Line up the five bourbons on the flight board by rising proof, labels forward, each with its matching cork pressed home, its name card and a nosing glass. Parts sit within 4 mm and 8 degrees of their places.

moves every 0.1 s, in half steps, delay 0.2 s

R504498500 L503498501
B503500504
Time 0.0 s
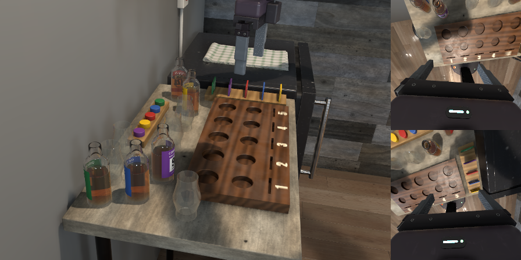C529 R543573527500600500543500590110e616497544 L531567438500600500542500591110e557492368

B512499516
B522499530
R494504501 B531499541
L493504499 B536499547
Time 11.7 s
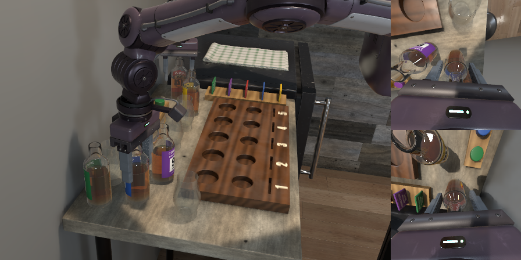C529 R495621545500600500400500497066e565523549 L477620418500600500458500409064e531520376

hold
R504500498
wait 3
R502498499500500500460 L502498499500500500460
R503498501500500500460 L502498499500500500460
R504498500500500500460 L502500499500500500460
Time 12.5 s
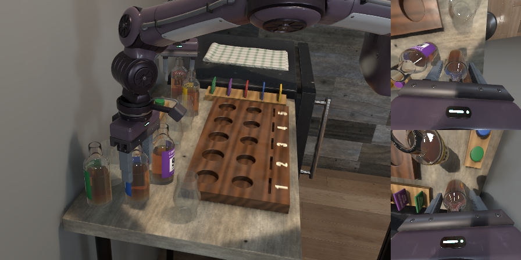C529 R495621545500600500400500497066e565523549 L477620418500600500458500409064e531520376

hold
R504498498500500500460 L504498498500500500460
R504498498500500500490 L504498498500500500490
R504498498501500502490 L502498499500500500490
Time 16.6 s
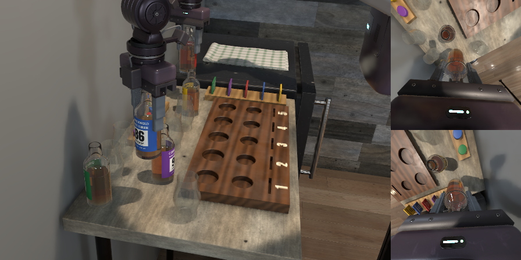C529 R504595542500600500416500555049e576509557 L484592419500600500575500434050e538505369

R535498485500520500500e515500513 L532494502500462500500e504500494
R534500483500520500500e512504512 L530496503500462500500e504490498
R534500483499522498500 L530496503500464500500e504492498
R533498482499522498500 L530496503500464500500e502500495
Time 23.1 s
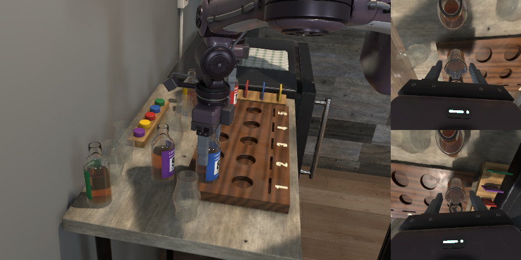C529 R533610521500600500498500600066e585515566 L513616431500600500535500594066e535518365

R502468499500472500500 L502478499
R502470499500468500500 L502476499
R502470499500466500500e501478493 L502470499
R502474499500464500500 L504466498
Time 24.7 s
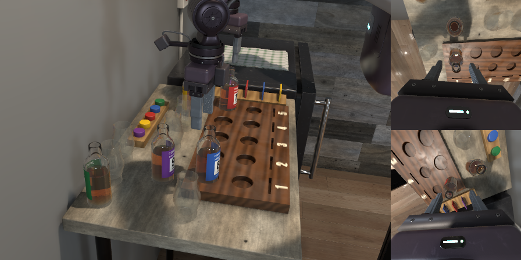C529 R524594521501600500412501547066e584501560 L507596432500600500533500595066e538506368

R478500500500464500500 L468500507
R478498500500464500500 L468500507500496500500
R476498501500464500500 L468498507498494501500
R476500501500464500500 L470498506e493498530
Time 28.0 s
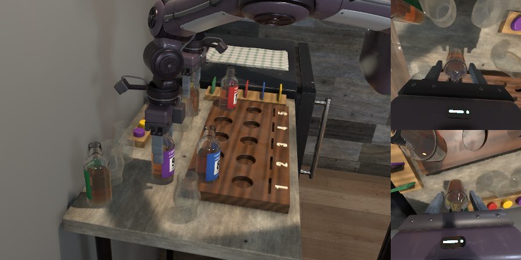C529 R505621521500600500464500407066e566517549 L489621436500600500521500598066e530519382

R502498499500500500460 L504498498500500500460
hold
L502498499500500500460
R504498500500500500460 L502500499500500500490
R504498500500500500490 L502500499501500502490
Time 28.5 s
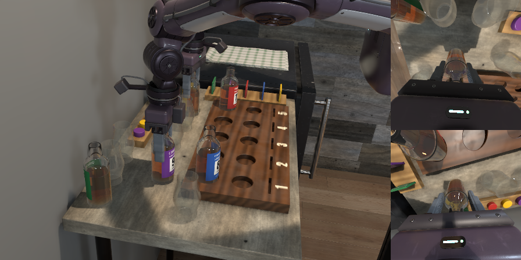C529 R504621521500600500464500407050e566517549 L489620436500600500521500598051e530519382

R503498501500500500490 L502500499501500502490
R502498499500500500490
hold
hold
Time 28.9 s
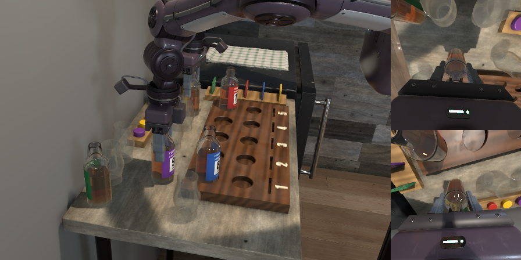C529 R505621521500600500464500407050e566517549 L489620436500600500521500598051e530519382

hold
hold
R502494499 L503498501
R504488498
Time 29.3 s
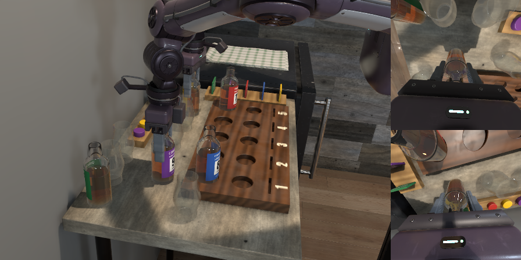C529 R505621521500600500464500407050e566517549 L489620436500600500521500598051e530519382

R504478498500502500500 L502494499
R503470501 L502492499
R503466501500508500500 L502488499
R504470498500514500500 L503486501
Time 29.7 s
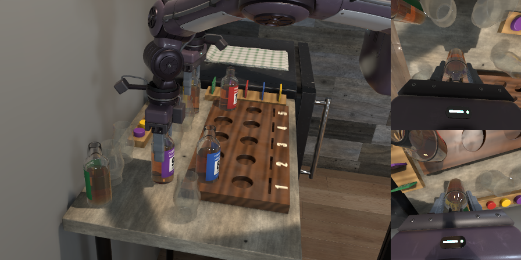C529 R505618521500600500463500407050e567515549 L488620436500600500521500598051e530519381

R502476499500518500500 L503482501
R502480499500522500500 L502480499
R503478501500528500500 L502478499
R502478499500534500500 L504476500
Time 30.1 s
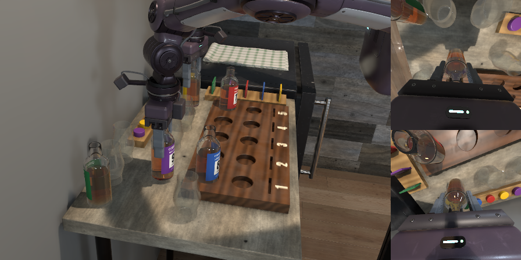C529 R505612521500600500450500413050e568514550 L488617436500600500521500598051e531518381

R504478498500536500500 L506476499
R504478498500536500500 L505474497
R505480497500534500500 L504472498
R506482495500534500500 L503474501
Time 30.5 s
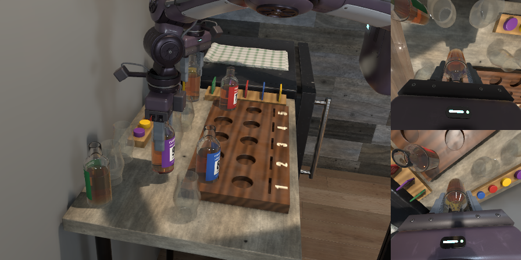C529 R505608521500600500429500430050e569514551 L489612436500600500521500598051e531516380

R510484493500536500500 L504476503
R511484490500536500500 L507478505
R512488492500536500500e497496495 L510482506
R514490491500536500500e498490492 L512486505
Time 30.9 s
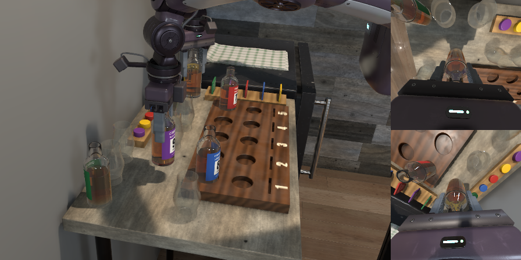C529 R506605519500600500413500452050e570514552 L489607437500600500521500598051e532513380

R514490489500536500500e498488492 L512488507
R515492486500534500500e497494495 L514488511
R517494485500534500500 L516490514500502500500
R518496487500536500500 L517494516
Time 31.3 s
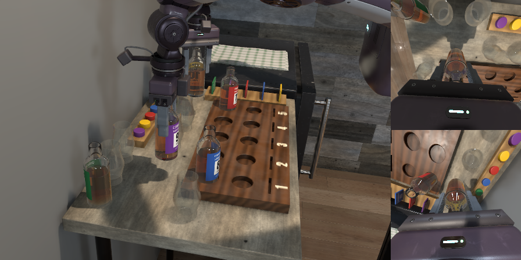C529 R509604517500600500402500481050e571512552 L492605439500600500521500598051e532512380

R517498485500536500500e496498495 L518496518
R516498483500536500500e496490491 L520496519500502500500
R518496482500536500500e496496493 L523496520
R519496484500536500500e496504497 L525496519
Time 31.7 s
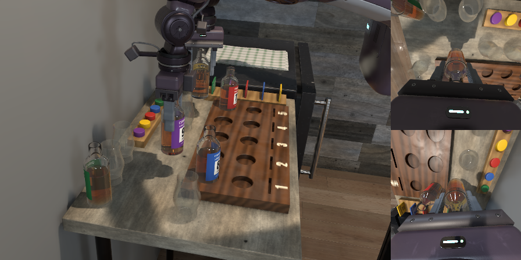C529 R511604514500600500400500505050e571511553 L495605443500600500522500597051e532512382

R517496485500534500500e497506499 L526494521500502500500
R517496485500534500500e496498495 L527496523
R517496485500536500500e496490493 L529496524500502500500
R516496483500536500500e496494493 L529496524
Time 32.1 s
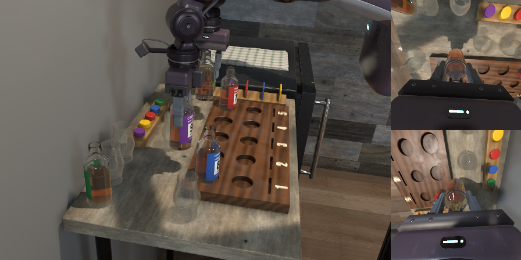C529 R515603510500600500407500536050e572511553 L500604449500600500524500597051e531512384

R518498482500536500500e496504495 L530496516500502500500
R518496482500536500500e495506498 L528496513
R516496483500536500500e496498495 L527496509500502500500
R517498485500536500500e497490490 L526498507
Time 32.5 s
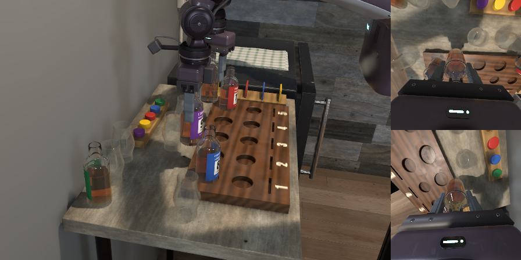C529 R518603507500600500418500557050e572510553 L506604453500600500525500597051e531512386

R519498484500536500500e497494495 L526496503500502500500
R519496484500534500500e496504497 L527496500
R517496485500534500500e495508498 L526498498
R517498485500536500500e495510498 L525498497500502500500
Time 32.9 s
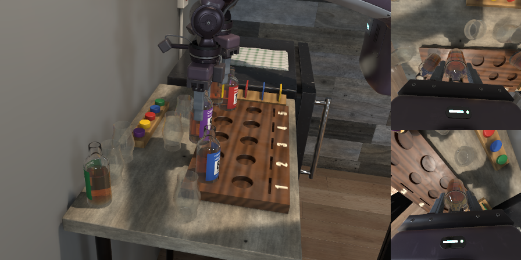C529 R522603504500600500437500578050e572509553 L511604454500600500526500597051e531511386

R517498485500536500500e495506498 L522500496
R517500485500536500500e496498493 L520504495
R515500486500536500500e497488490 L516504497
R514500487500536500500e496496493 L513506496
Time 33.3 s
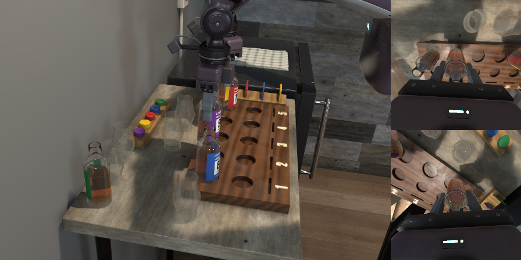C529 R525604501500600500461500592050e572510553 L515605454500600500527500596051e531512385

R512502488500536500500e494506496 L512508497
R511506490500534500500e493512499 L512512497
R510508493500534500500e493512499 L508512498
R506510495500534500500e493514499 L504512500
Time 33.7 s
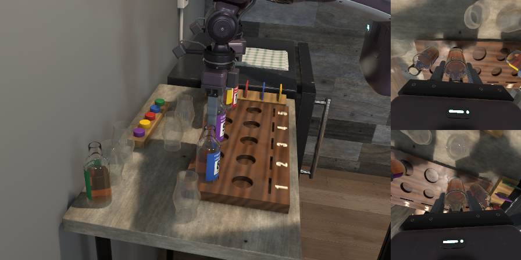C529 R527605498500600500488500599050e571510552 L518607453500600500527500596051e531513385

R505512496500532500500e495514498 L504512500
R504512498500528500500e495514498 L504510500
R503512501500522500500e496512500 L502508499
R502512499500518500500 L500506500
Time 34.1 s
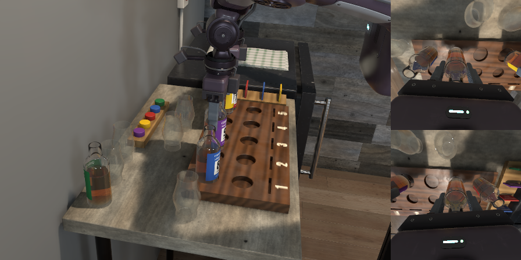C529 R528609498501600500514500599050e570513552 L518611453500600500527500596051e531515385

R504516498500512500500 L502506499
R504516498500506500500 L502502499
R502512499 L504500498
R502508499 L504500498
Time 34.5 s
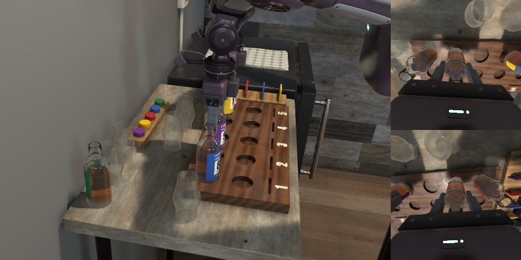C529 R528612498501600500522500598050e569516552 L518612453500600500527500596051e530516385

hold
hold
hold
R504498498501500502500 L504498498500502500500
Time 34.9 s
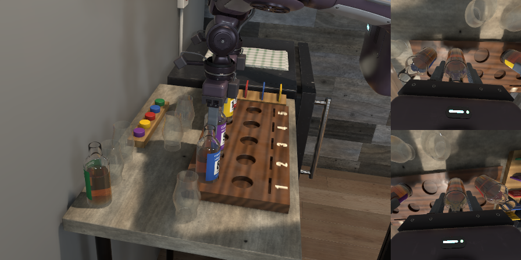C529 R528614498501600500522500598050e569516552 L518613453500600500527500596051e530516385

R504502500 L504500498
R503506501 L503504496
R502508499 L503508496
R504508498 L502510499
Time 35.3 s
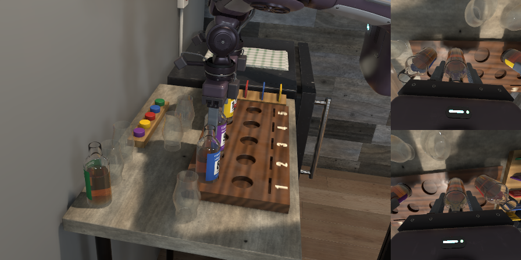C529 R528615498500600500522500598050e569517552 L518614453500600499528501596051e530516385

R504510500 L502510499
R504510500 L502510499
R504510500 L504508498
R502506499501500502500 L504506498
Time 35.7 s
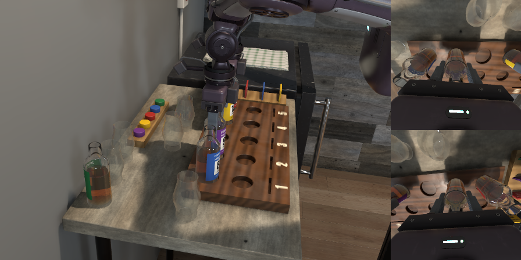C529 R528617498500600500522500598050e569518552 L518616453500600500528500596051e530518386

L502504499
hold
hold
R501504502500500500514 L502502499502502499515
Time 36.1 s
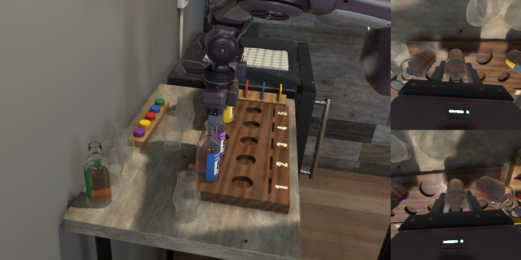C529 R528618498500600500522500598050e568519552 L518617453500600500528501596051e530519386

L502502499502502499514
L503502501500500500500
hold
R502502499
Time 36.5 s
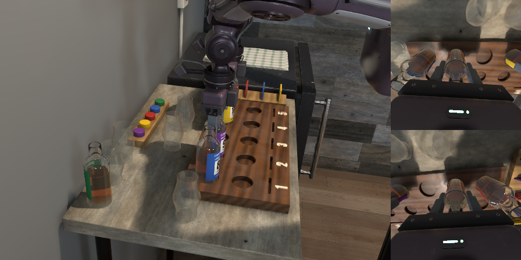C529 R528619498500600500522500598061e568519552 L518618453500600500529500596056e530519386

hold
hold
hold
hold
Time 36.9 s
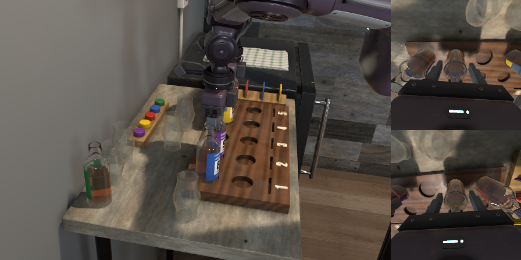C529 R528619498500600500522500598064e568519552 L518618453500600500528500596065e530519386

hold
R500496500 L502496499
R502492499 L504492498
R502484499 L504484498
R503474501 L504474498
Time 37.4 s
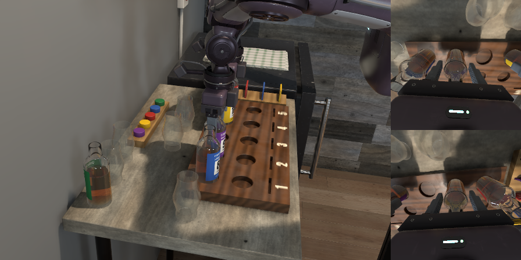C529 R528618498500600500522500598064e568519552 L518617453500600500528500596065e530519385

R502464499e504478500 L504462498e504478500
R502454499e506474499 L503454501e506472499
R502454499e506478499 L502456499
R504462498e506484499 L502462499
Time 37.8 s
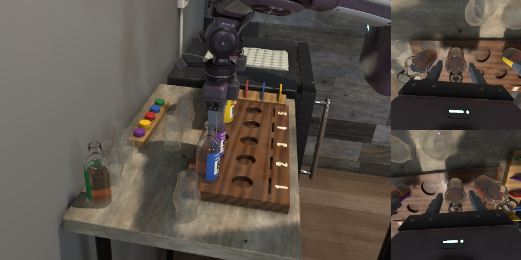C529 R528610498500600500522500598064e570514553 L518610453500600500528500596065e531514384

R501470497e504488498 L502470499
R502480499e502492499 L502482499
R503490501 L500490500
hold
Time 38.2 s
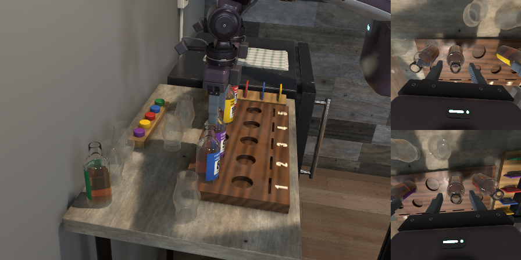C529 R528604498500600500522500598064e572511553 L519604453500600500528500596065e532511383

R502498499 L502498499
hold
hold
R504494498500500500473 L504492498
R502490499 L502484499
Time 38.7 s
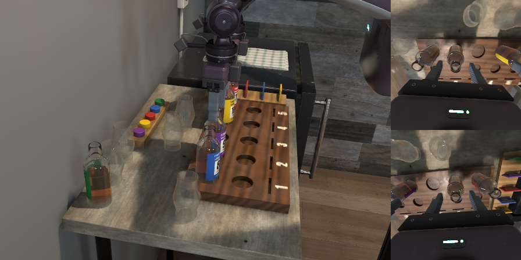C529 R528603498500600500522500598064e572511553 L518603453500600500528500596065e532511383

R502484499 L499474498e505476502
R500478500e504478494 L497466495e512462501
R493474499501500502500e503470488 L488466488501500502500e513470494
R484476499e499478485 L477472480501502502500e509484487
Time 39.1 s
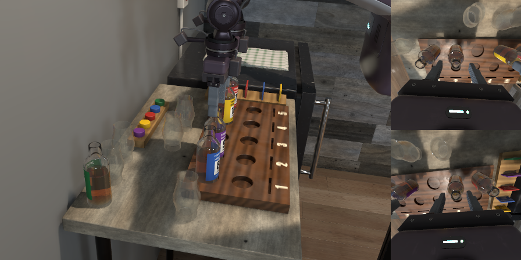C529 R528600498500600500522500598038e572508553 L518598452500600500528500596065e534506383

R473482500502500504500e493488486 L463482469501504502500
R464492500500500504500e488498484 L450494462502504504500
R455496500500500504500 L441498456502504504500
R447498501501500506500 L434500452502504504500
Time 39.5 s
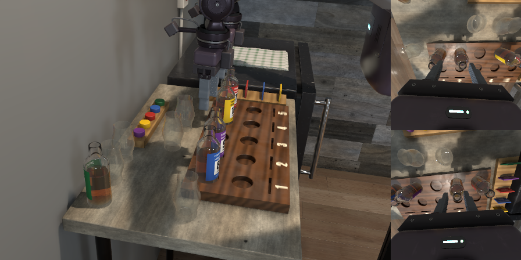C529 R522597498498600501522500598037e572505550 L510594446498600501531499595065e536503378

R441502502502500508500 L433500448501504506500
R438504501502500508500 L435500449501506506500
R437506499502500508500 L436500451503506505500
R438510501502498508500 L433500450503504505500e502502495
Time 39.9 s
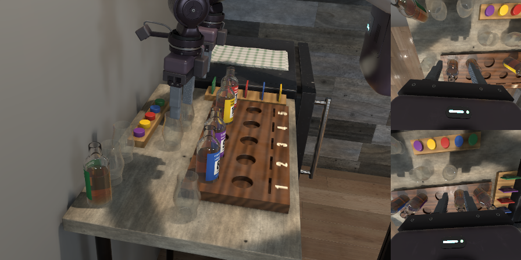C529 R508597498493600501522500598037e567506545 L494594435495600502534499594065e537505373

R439516503502498508500 L433496450500504504500e497504499
R440518505502500508500 L434494452500504504500e494512501
R441524507502500508500 L432502455501504506500e491514509
R444530507502500508500 L428506462501506506500
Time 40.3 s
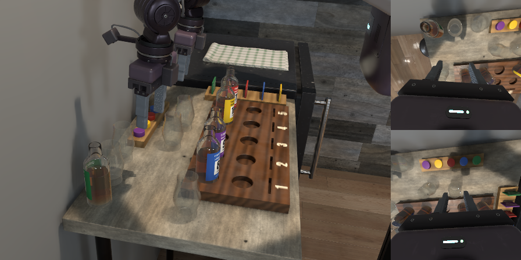C529 R494601499488599503521500598037e562509538 L479594424492600504538499593065e537506371

R447532506502500508500 L430512470503506505500
R453536505502500508500 L433522477502504504500
R462538503502500508500 L445530487500504504500
R473542504 L462538494
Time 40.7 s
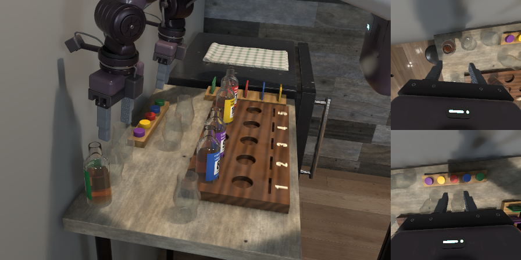C529 R481608499482598504521500598037e557516531 L463597416490599506541499591065e534510375

R484544503502500504500 L479546499500502504500e482548522
R490544503 L492550502e486550513
R496542502 L499552498
R501538502 L503548501
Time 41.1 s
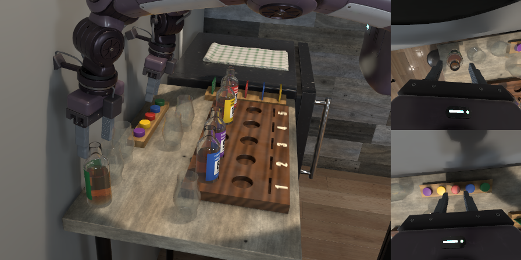C529 R476618500480598505521499598037e554523526 L456608415488599506543500590065e531518379

R502530504499500503500 L505542502
R504524505 L505538502
R504514503 L505528502
R504508500 L504516500
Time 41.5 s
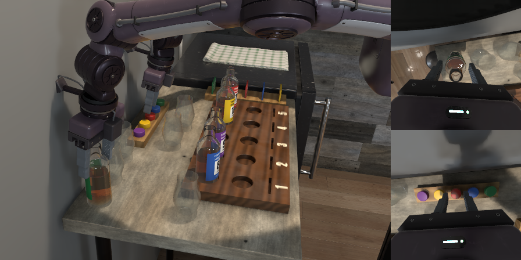C529 R476626500479598505521500598037e554528526 L456619415487599506543500590065e530524379

hold
hold
R504498503
hold
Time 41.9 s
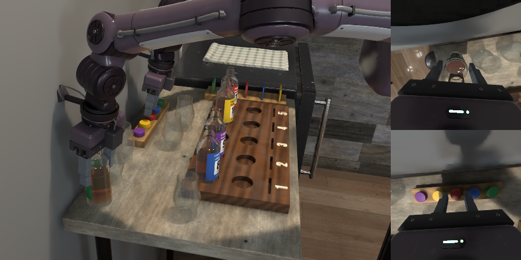C529 R476627500479598505521500598037e554528526 L456620415487599506543500590065e530526380

hold
hold
R504498503 L505498502
R504498505
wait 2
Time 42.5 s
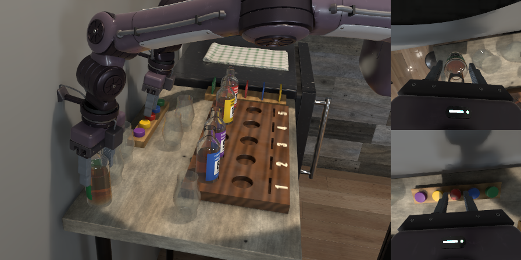C529 R476627500479598505521500598037e554529526 L456620415487599506543500590065e530526380

hold
R504502498
R504504498499500498500e495520489
R503508501e497526488
R503512501e497524488
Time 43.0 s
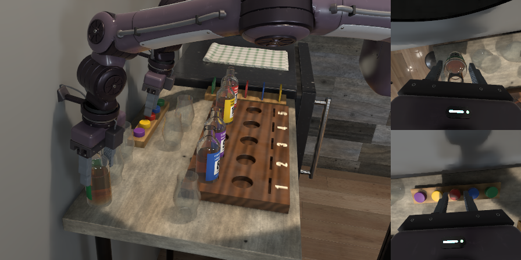C529 R476628500479598505521500598037e553530526 L456620415487599506543500590065e530525380

R504516500
R504514500
R505508502
R505504502
